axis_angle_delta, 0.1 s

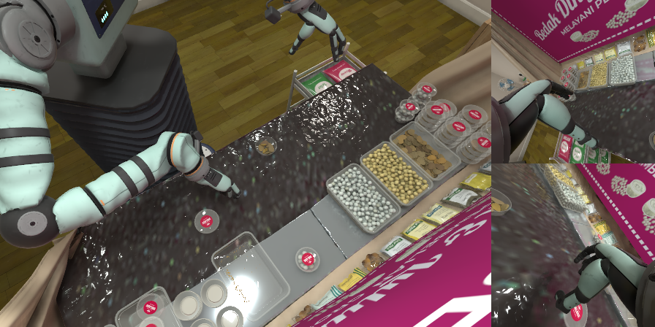R 388 -281 43, 1 3 -100, 96 -27 0, 41, tips 13 3 99, 13 76 99, 6 37 63. L 560 -25 317, 0 0 -100, -100 0 0, 81, tips 13 10 103, 18 -89 104, 3 -89 105. Camera 509 -573 775, -9 47 -88, 98 19 0

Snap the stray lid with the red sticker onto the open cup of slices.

right position: -2.0 -4.4 -0.3; rotation: 0.00 0.01 -1.00 2.7; gripper: 4.1; thumb: 0.0 0.0 -0.1; index: 0.0 -0.1 0.0; middle: 0.0 0.0 0.0
left position: 0.0 0.0 0.0; rotation: -0.51 -0.84 0.18 0.1
